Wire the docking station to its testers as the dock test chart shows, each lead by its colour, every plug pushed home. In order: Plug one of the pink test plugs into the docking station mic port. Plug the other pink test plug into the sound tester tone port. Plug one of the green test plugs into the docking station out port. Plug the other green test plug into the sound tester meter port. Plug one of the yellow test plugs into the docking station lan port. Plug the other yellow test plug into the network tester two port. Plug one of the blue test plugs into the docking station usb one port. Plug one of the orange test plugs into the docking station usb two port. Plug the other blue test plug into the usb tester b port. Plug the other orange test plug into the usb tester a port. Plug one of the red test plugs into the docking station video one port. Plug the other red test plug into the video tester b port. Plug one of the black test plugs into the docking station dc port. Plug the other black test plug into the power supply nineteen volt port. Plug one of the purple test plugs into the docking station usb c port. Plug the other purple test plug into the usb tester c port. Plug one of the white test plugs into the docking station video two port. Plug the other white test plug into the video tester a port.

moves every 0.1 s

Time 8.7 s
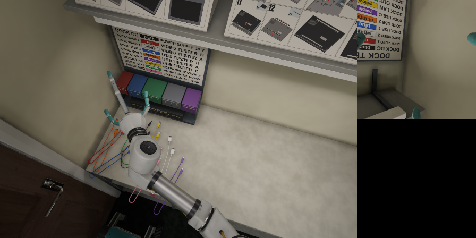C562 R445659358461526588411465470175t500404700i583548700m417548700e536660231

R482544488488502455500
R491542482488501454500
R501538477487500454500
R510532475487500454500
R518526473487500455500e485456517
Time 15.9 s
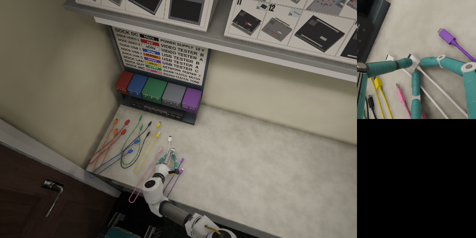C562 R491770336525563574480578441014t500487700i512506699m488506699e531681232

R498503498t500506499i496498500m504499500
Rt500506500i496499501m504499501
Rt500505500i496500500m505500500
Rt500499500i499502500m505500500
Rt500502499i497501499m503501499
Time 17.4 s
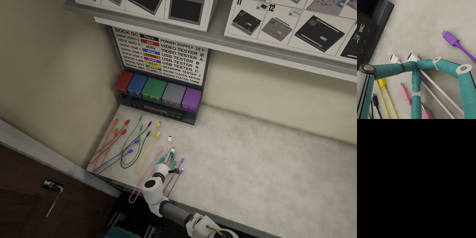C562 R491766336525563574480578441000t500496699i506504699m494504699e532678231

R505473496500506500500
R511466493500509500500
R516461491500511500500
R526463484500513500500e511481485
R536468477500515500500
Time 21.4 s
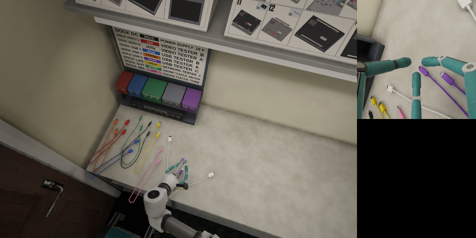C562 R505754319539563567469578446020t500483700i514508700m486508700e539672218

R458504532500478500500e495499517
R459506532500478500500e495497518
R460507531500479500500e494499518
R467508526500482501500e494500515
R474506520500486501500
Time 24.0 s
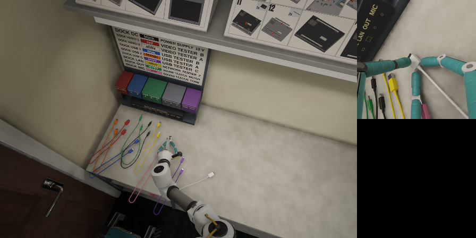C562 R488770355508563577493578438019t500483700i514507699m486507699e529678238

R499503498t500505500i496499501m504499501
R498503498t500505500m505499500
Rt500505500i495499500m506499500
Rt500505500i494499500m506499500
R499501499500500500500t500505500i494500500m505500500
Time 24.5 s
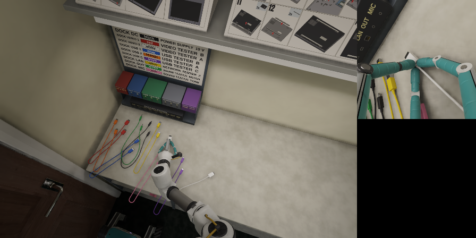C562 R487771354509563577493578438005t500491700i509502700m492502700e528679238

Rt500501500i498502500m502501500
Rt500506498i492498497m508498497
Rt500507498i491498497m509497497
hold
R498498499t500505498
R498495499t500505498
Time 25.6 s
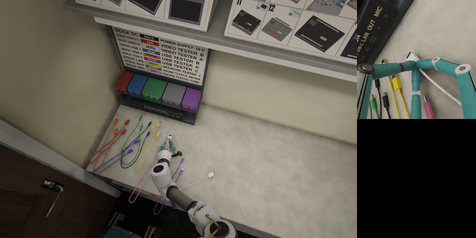C562 R487767354508563577493578438000t500494699i506503699m494502699e529676238

R503473494500506500500e507483496
R506466488500509500500e508481494
R510461485500511500500
R518458479500514500500
R528461474500516500500
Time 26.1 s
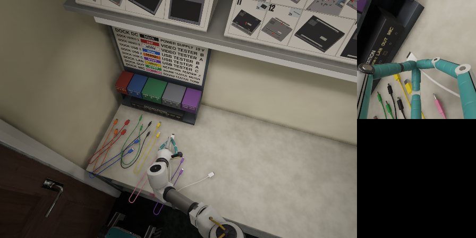C562 R492753350518563576485578439000t500494699i506503699m494502699e533667235

R539471472500517499500
R548482473500517499500
R553493475500518499500
R556499476500518500500e510496474
R556505476500518500500e508498477
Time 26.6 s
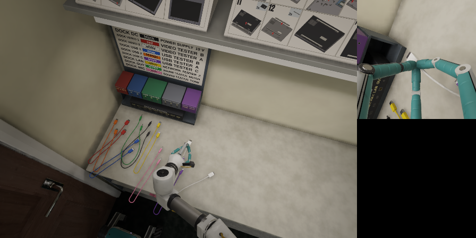C562 R514746337537563569470578445000t500494699i506503699m494502699e538664224

R556510477500517500500e506501480
R551521480500517500500e503507487
R545531483500517499500e499513497
R531538489500516499500
R518539494500514499500
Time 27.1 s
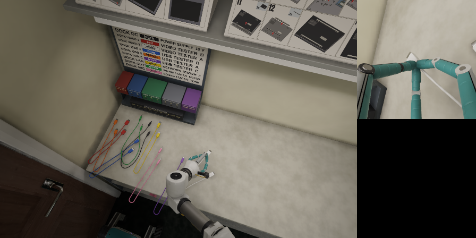C562 R537756328553563557457578455000t500494699i506503699m495503699e539667220

R510534498500512500500
R506527499500509500500
R505520500500506500500
R503515501
R502511502
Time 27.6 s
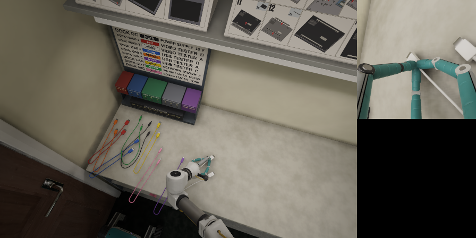C562 R541768327560563550451578461000t500494699i506503699m495503699e535674226

R501508503
hold
hold
hold
R498499499
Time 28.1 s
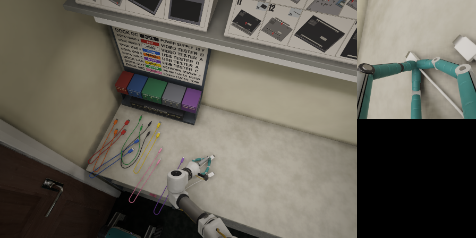C562 R541771328560563550451578461000t500494699i506503699m495503699e535675227

Rt500501499i497499498m503499498
R497499500t500494500i503503499m496503499
R497497499t500490501i508505500m492505500
R494493497t500490501i508505501m492505501
R490488493i507505501m494504501
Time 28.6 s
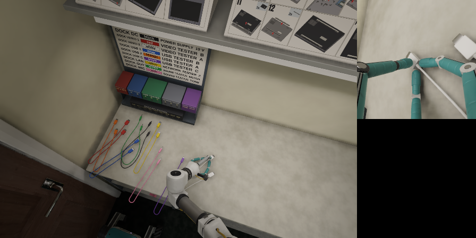C562 R541770328560563550451578461016t500485700i512507699m488507699e535675227

R483482489t500499500i503502501e504492495
R477478488500499500500i500501500e505490494
R467474490499496500500i499499500e504489497
R457473495498493501500m501500500e503490499
R447472496497490502500e501490503
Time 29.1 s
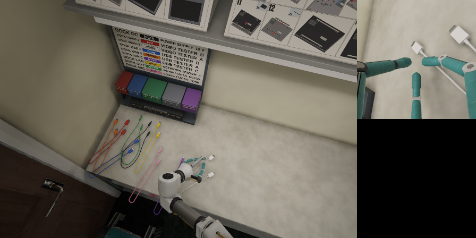C562 R530761324558564551452577458021t500484700i515508700m485509700e536672226

R441472496497489502500e500490506
R438476497497488502500
R437482500497488502500
R436489502497488502500
R435494502497488502500
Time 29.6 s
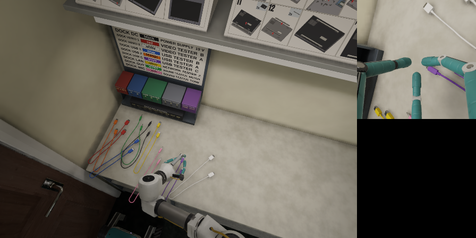C562 R503753325546568558458574447020t500484700i514508700m486508700e534669232

R435500502497488502500e485505527
R436504503497488502500
R439508503497489502500
R442510502498489502500
R451510500498491502500
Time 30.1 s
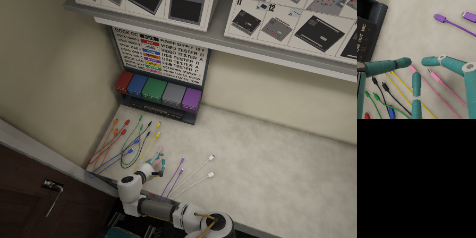C562 R475755326533571562466570437020t500484700i514508700m486508700e526673245

R461509499498492502500
R476505499
R488502499
hold
R499499499
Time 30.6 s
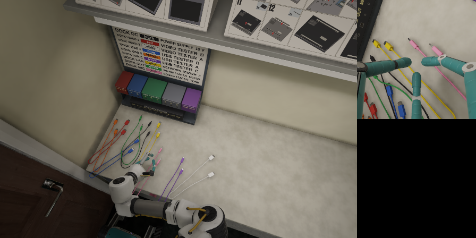C562 R464758326528573562470568433020t500484700i514508700m486508700e522676249

hold
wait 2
R504505508
R510511516
R515517524e500500500
R517519527e500499501
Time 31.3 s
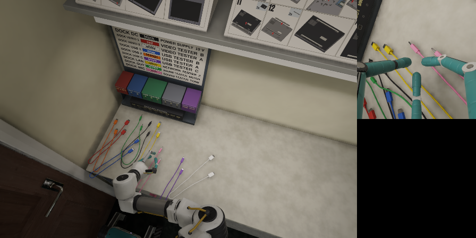C562 R467761331528573562470568433020t500484700i514508700m486508700e522677249

R516517525
R514514520
R510511514
R506509510
R503508507
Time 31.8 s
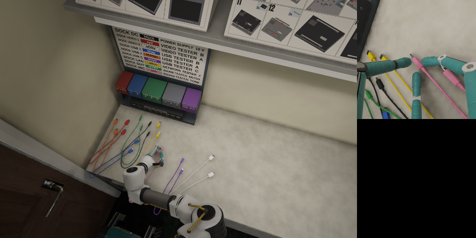C562 R474768340528573562470568433020t500484700i514508700m486508700e521677250

R501508505
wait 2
Ri500501500
Rm499501500
hold
Rt500503500i498500501m502500501
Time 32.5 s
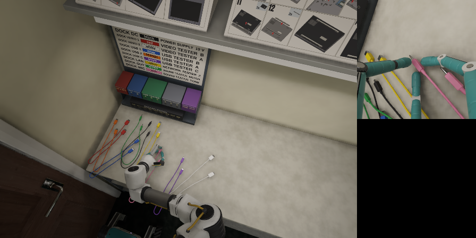C562 R474770341528573562470568433019t500484700i514507699m486507699e521678250

R499501499t500505500i496499501m503499501
R499502498t500505500i496499500m504499500
Rt500505500i494498500m505498500
Rt500505500i495499500m505499500
Rt500505500i495499500m505499500
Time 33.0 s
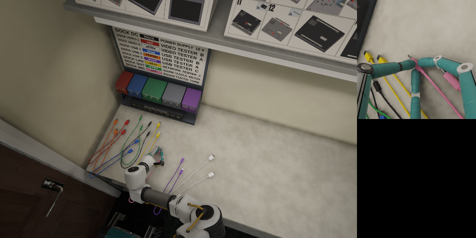C562 R474771341528573563470568434006t500493700i510503700m490504700e521679250

Rt500505500i500502500m500502500
Rt500502499i495499498m505499498
Rt500505497i489496496m510496496
Rt500509496i484493494m516493494
Rt500510496i484493494m516493494
R498497499t500509497
R499494500m516494494
R499491500
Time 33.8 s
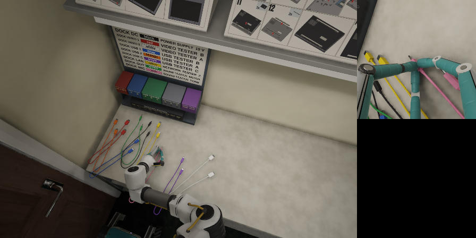C562 R474770341528573562470568433001t500497698i508502699m491503699e521678250

R499488499t500506498
R498486499
R500486500i484494494
R506489507501498499500
R514494515502495499500
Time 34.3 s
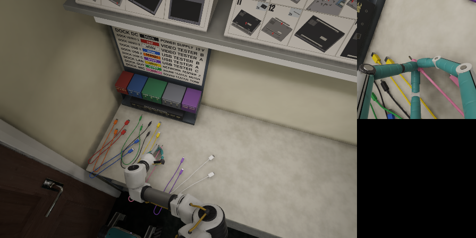C562 R475765342527573563471569433001t500497698i508502699m491503699e522676249

R523496524503492499500i483495494m516494494
R529496530504490499500
R533494535504489499500e511488489
R532493537504489499500e508488493
R529493533504490499500
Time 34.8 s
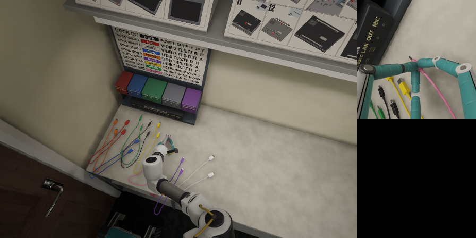C562 R488763357518569570482572434001t500497698i508502700m491503699e526671246

R522495525503492499500
R513496514
Rt500505498i483496493m516495494
hold
hold
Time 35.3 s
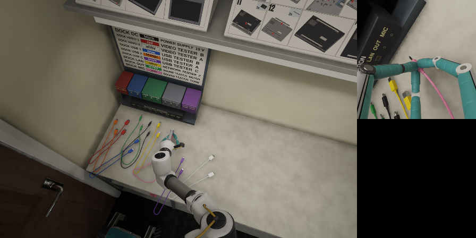C562 R493762362515567572486574434001t500497698i508503699m491503699e527670245

Ri483497493
Rm517495493
hold
Rt500503499
R501495504
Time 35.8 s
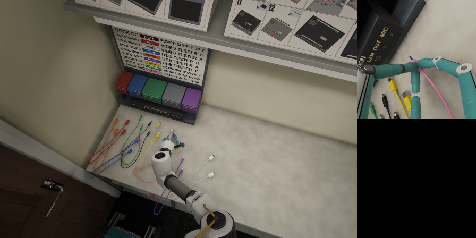C562 R493762362515567572486574434001t500498698i508503699m491503699e527670245

R505490512500502499500
R508486520501504499500
R508487524501506499500
R507491524i482496493m518496493
R505495522500503500500
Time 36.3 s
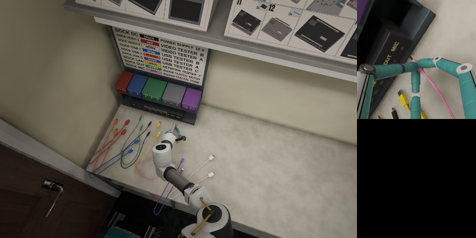C562 R497758371520567572483575436001t500498698i508503699m491504699e524668249

R503499518
R501502515t500502499
R500502510
Rt500502500
hold
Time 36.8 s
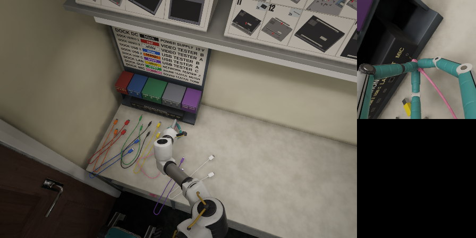C562 R498759376520567572482574436001t500497698i508503699m491504699e521669253

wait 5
Rt500502499
R499499499m519496493
Ri481497493
hold
hold
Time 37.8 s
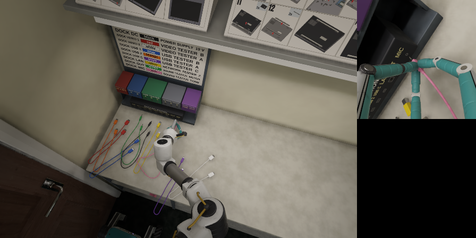C562 R498760376520567572482574436001t500498698i508503699m492504699e521669253

R499498502
R499499505
R499500507
R499502507
R499503506
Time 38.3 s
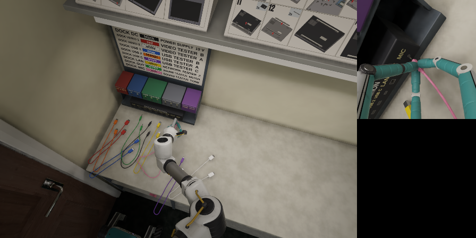C562 R498760379520567572482574436001t500498698i508503699m491504699e520670254

R499502505
R500501505
R500499504
R500498503
R500497503
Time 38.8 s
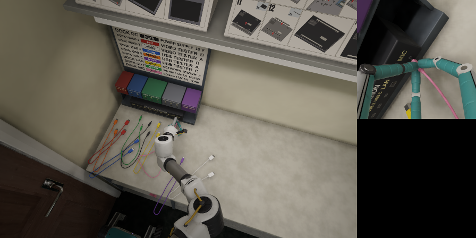C562 R498761381520567572482574436001t500498698i508504699m492504699e518670256

R501497504
R501498505
hold
R500499503
hold
hold
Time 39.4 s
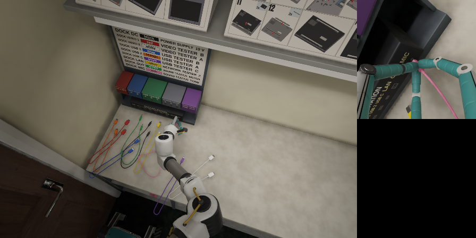C562 R498761382520567572482574436001t500498698i508504699m492504699e518670257

Rt500501500i486497495m514497495
R499499500t500501500i495499499m505499499
R499498498t500499500i501500500m499500500
R498498496t500498500i501500500m499500500
R497500494503501499500t500497500i501501500m499500500
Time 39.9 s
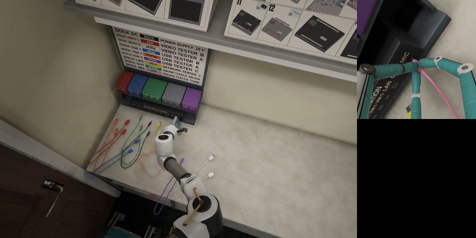C562 R498760382520567572482574436004t500497698i510505700m489505700e518670256

R496501493505502499500t500497500i501501499m499501499
R496503492506503498500t500492500i504503499m496503499
R496502494506503499500t500490501i505503500m495504500
R497503495504502499500t500492501i503502500m497502500
Rt500496501m500501500
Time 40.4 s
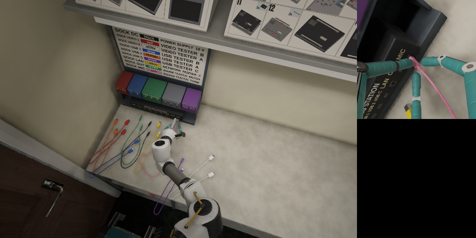C562 R498762379524561575481579442019t500486699i514508699m485508699e519676254

Rt500498501m501500500
hold
hold
R498498499t500505500i496498500m504498500
R498499498
Rt500505500m504498500
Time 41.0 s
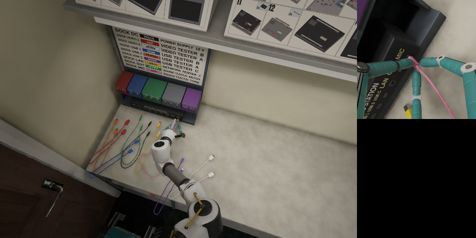C562 R498762379524561576481579442015t500487699i512507699m488507699e519676253

Rt500505500i496498500m504497500
Rt500505500
Rt500505500i496498500m504497500
R500497501499500503500t500501500i496498500m504498500
R500496503499500505500t500499500i496498500m504497500
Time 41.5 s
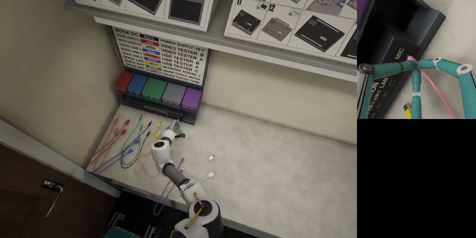C562 R497762379523561576481579442003t500493700i507504700m493504700e519676253

R500495504498500500500i496497500m505497500
R500496504497500493500t500502499i499499499m502499499
R500497505498500494500t500507498i493495497m507495497
R501497506500500499500
R503497506
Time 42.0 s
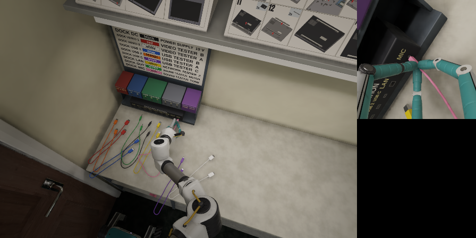C562 R497761380524563574482578440000t500496699i506505700m494505700e518674255

R504497507501500502500m507494497
R503497508
R503497508
R503498507
R504498507
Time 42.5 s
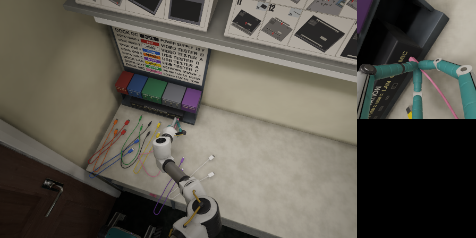C562 R498761381523563574481577440001t500497699i506506700m494506700e518674255

R504498508
R504498509
hold
hold
R504499508
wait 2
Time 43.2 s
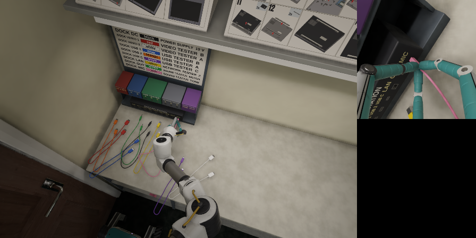C562 R498761381523564574481577439001t500498698i506507700m494507700e517674256

R502500504e499500501
R500501501t500496500i498495498m503495498
R498501498t500488501i506500499m495499499
R497500496t500484501i511503500m489503500
R496497493t500487501i511505501m488505501
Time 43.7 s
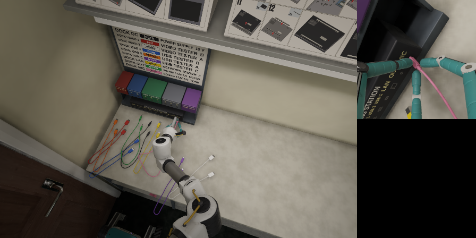C562 R498762381523563574481578440014t500486699i512507699m489506699e517674256

R494493491
R493487490
R492484490m500501500
R493488492m501500500
R496493495
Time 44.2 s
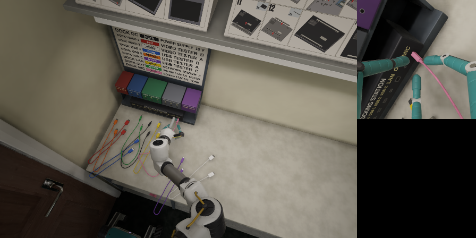C562 R496757377523563574481578440028t500480700i518510700m482511700e520671254

hold
hold
hold
R495494489i499500500m501499500
R491490476499498500500t500509497i489494496m511493496
R487486462498497500500t500502500i498499500m502499500
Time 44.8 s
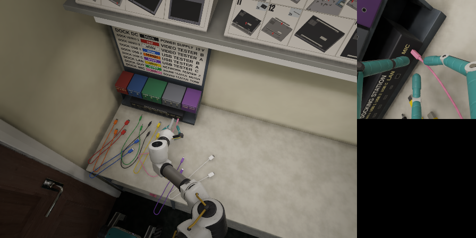C562 R494756374523563574481578440022t500482699i515509699m486508699e522670252

R484485452497496501500t500505499i494496498m506496498
R482487446497496501500t500514495i483490493m517490493e522487472
R482490442497496501500t500502500i498499500m502499500e521487471
R481496442497496500500t500494503i508504504m492505504e519492471
R479500443496495500500i509506504
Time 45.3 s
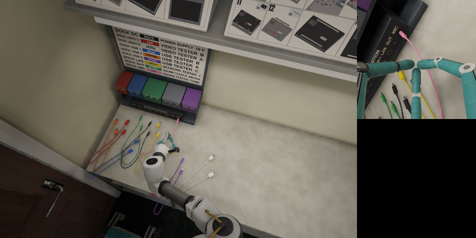C562 R488752354518566573484575436004t500490697i507504697m494503697e531665240

R478503444496495500500
R478504444496495501500e513509469
R478505444496496501500e513514466
R479504444497496501500
R481503447497496500500
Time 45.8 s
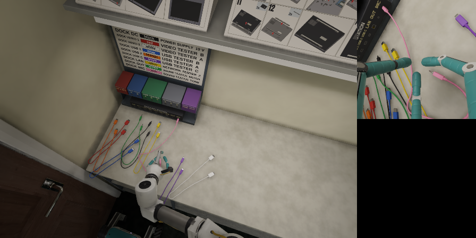C562 R478754329512570570488571431019t500484700i514508699m486508700e536669227

R482503450497496500500
R484502457497496501500e507507473
R487501465e505511474
R492499479e503509480
R495499490e502506488
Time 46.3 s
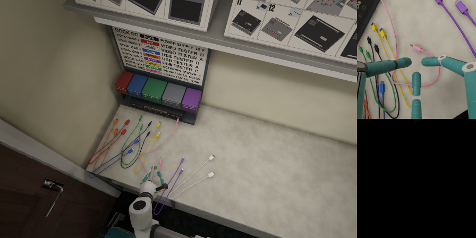C562 R471755309508573568491569428020t500484700i514508699m486508700e538673217

hold
hold
hold
R502507508500495499500
R505514517500489499500
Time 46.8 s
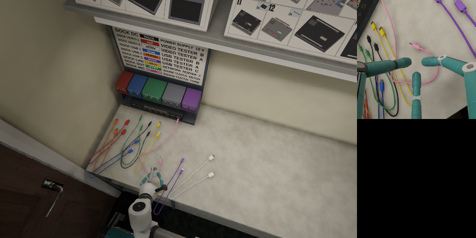C562 R471756309507573568492569428020t500484700i514508699m486508700e538674217

R510521526500484500500
R512523529500482500500
R512522528500483500500
R510520525500486500500
R506516519500490500500
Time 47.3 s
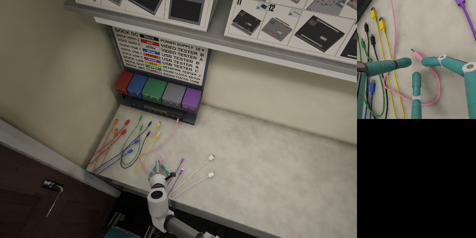C562 R475766321491573568510568428020t500484700i514508699m486508700e539672216

R503513513
R499510508
R497508505
R497505503
hold
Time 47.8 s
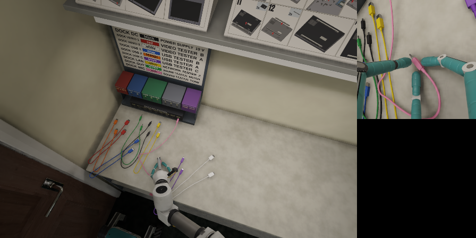C562 R475770325488573568513569428019t500484700i514507699m487507699e538674219

hold
Rm498502501
Rm498503501
Rt500503500i498501501m502501501
R500502500t500505500i496499501m504499501
R501503500t500506500
Rt500506500i495499500m505499500
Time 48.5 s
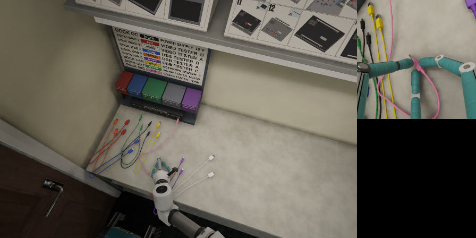C562 R476771325488573568513569428010t500489700i511504699m490504700e538674219

Rt500505500i495499500m506499500
Rt500506500i500502501m502502500
Rt500502499i498501500m503501499
Rt500505498i493498498m509498497
Rt500508496i488495495m514495495
R499501499t500510496i485494494m517493494
R499500499t500510496
